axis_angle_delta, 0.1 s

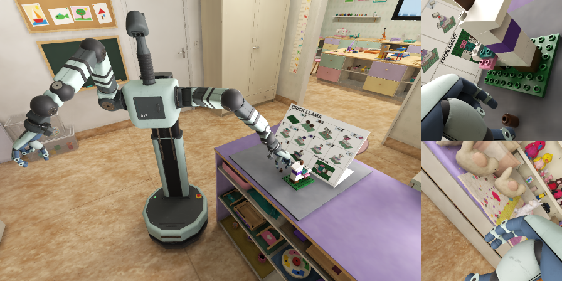R 522 -302 333, 0 0 -100, 50 -87 0, 47, tips 13 9 104, 20 69 105, 5 69 105, -8 34 55. L 259 685 45, -1 0 -100, -3 -100 0, 20, tips 13 -17 104, 13 -62 105, 5 -37 62, -8 -34 56. Base. Camera 1064 322 752, -84 -1 -55, 0 100 -3

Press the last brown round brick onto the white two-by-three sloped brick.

right position: 0.0 0.0 0.0; gripper: 4.7; thumb: 0.0 0.0 0.0; index: 0.0 0.0 0.0; middle: 0.0 0.1 0.0; ring: 0.0 0.0 0.0
left position: 0.1 0.0 -1.1; gripper: 1.9; thumb: 0.0 0.0 0.0; index: 0.0 0.0 0.0; middle: 0.0 0.0 0.0; ring: 0.0 0.0 -0.1
base: 0.0 0.0 0.0
